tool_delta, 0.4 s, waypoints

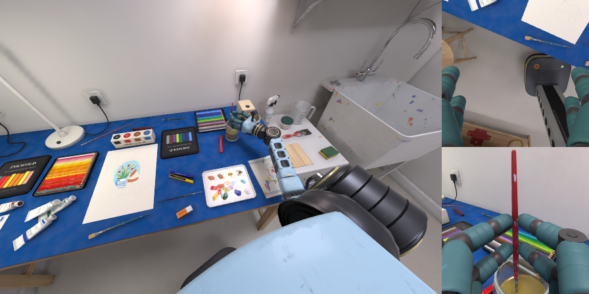R 59 464 608, -76 0 65, 65 0 76, 3, tips 19 -10 131, 19 10 131, -19 10 131, -19 -10 131. L -503 209 78, 0 100 0, 83 0 56, 112, tips 19 66 131, 19 -66 131, -19 -66 131, -19 66 131. Base. Head -34 49. Camera 613, 0 75 66, 100 0 0

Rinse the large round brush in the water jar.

R500505482500500500497t500502499i500496498m500496498r500504498 L500500500500500500500
